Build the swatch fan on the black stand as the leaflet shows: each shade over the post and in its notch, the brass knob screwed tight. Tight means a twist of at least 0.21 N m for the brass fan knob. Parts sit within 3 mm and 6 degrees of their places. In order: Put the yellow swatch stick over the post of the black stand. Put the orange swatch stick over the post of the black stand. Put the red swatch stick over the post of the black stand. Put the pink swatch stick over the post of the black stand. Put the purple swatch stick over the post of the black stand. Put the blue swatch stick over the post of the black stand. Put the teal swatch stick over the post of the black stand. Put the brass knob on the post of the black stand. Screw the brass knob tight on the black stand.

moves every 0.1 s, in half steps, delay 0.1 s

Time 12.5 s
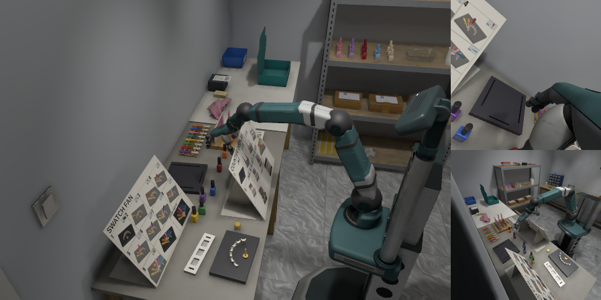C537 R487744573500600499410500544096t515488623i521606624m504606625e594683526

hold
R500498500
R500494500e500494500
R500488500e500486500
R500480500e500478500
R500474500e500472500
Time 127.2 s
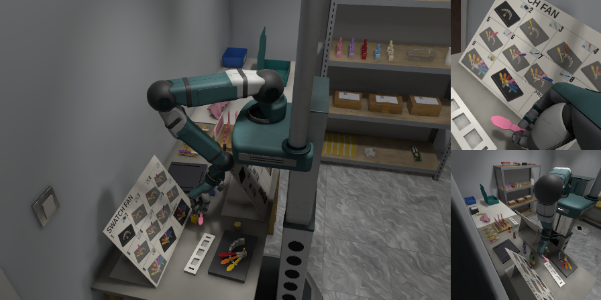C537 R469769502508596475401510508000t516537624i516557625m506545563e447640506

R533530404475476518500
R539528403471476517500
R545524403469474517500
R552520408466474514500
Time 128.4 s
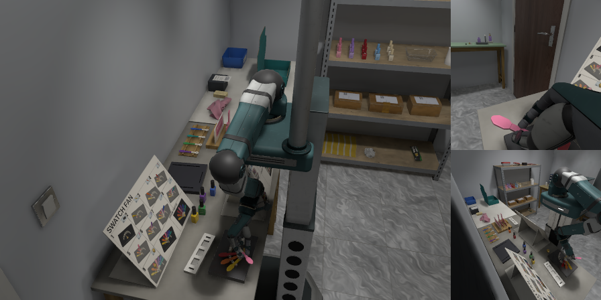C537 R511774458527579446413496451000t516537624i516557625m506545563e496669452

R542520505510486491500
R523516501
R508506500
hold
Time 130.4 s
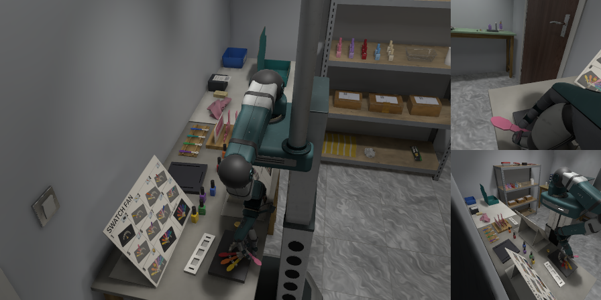C537 R515781462531583454416501445000t515537624i516557625m506545563e502672450

R498500499
R501500494
R501502498
R499504504
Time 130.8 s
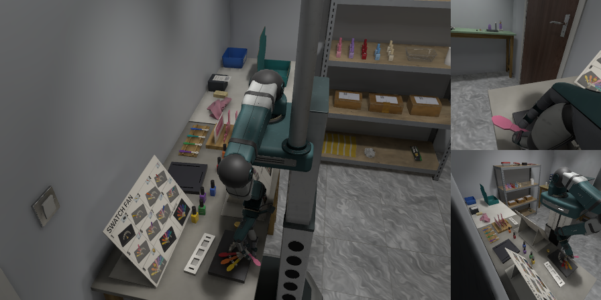C537 R515781461531583454416501445000t515537624i516557625m506545563e501671450

R501506504
R504506499
R504504499
R502504501502498501500
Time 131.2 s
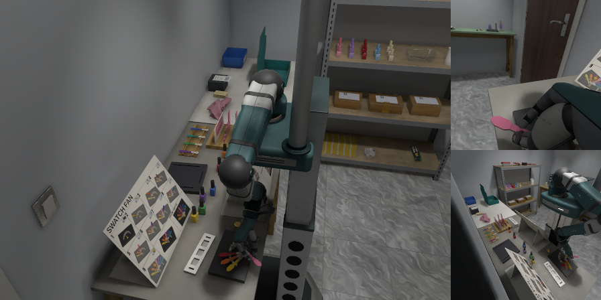C537 R515783462531583454416501445000t515537624i516557625m506545563e502672451

R505506503510488508500
R509506502518474516500
R511508504523468521500
R509508504523468519500
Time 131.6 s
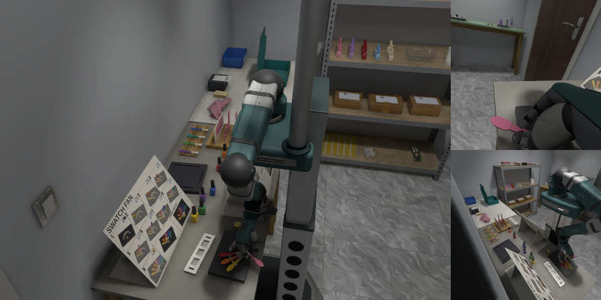C537 R516784463529589466424500435000t515537624i516557625m506545563e503670449

R505504503515480511500
hold
hold
R500500500500500500500t502513496i502488496
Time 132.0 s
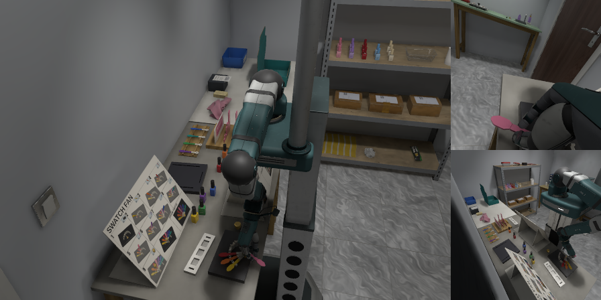C537 R517785463526594477432501427000t515537624i516557625m506545563e504666448

Rt502507498i501496499m500498504
Rt500489503i499513503m499498522
Rt499470503i501528503m498515549
Rt499456500i501541500m497547555
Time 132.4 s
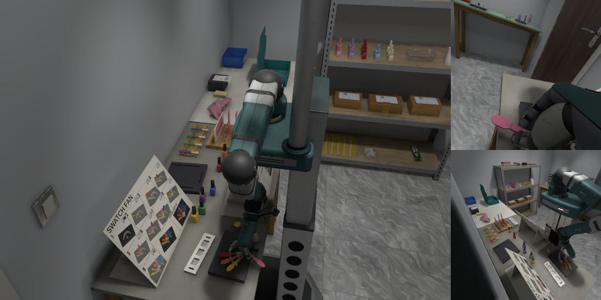C537 R517785463526594477432501427005t516532625i516564627m506541577e504666448

Rt500462497i503528499m499563538
Ri505521496m500548513
Rt500490497m500521501
Rm500507499
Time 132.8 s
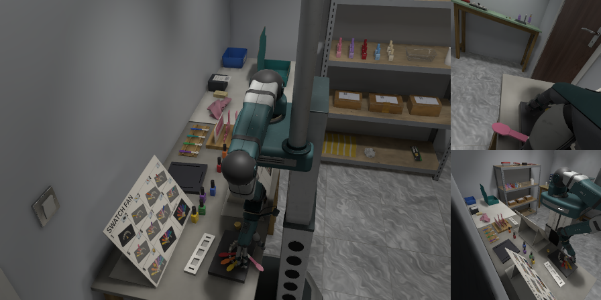C537 R517785463526594477432501427096t515490624i520602625m504603626e504666448

hold
hold
hold
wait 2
R503494497508488506500
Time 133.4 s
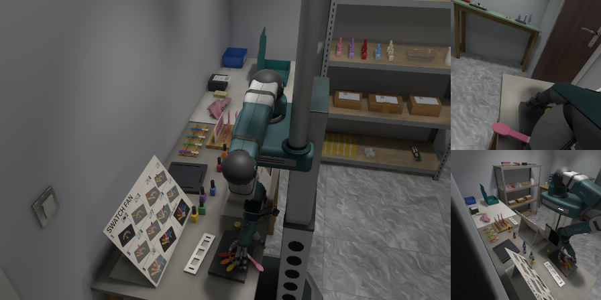C537 R517785463526594477432501427096t515488623i521605624m504606625e504666448

R506488492517474512500
R509488488527460518500
R510492483534448521500
R512494483534442523500
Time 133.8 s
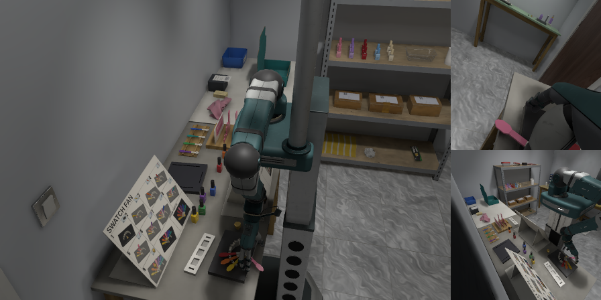C537 R518784462519598496450507414096t515488623i521605624m504606625e506658445

R512494483534440521500
R511496485533440519500
R511496487533440517500
R511498487532438513500
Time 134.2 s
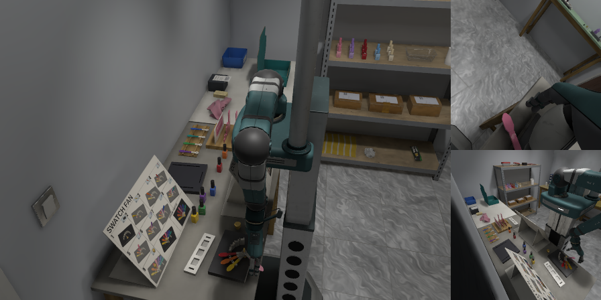C537 R520783460499597525489525404096t515488623i521605624m504607625e512644443

R512498489531438511500
R510498491531436509500
R511498493529436508500
R510502498528440504500
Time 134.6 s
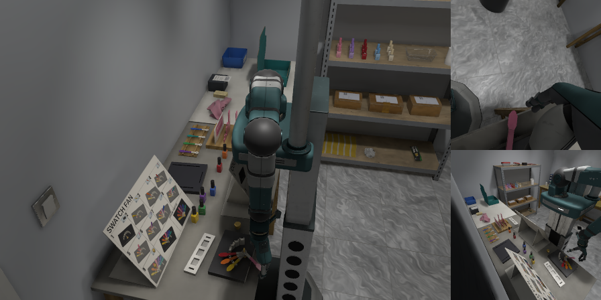C537 R521782459475588540530547417096t515488623i521605624m504607625e519636442

R511506502525446502500
R507518504519456502500
R503526505513470501500
R493520512508484500500
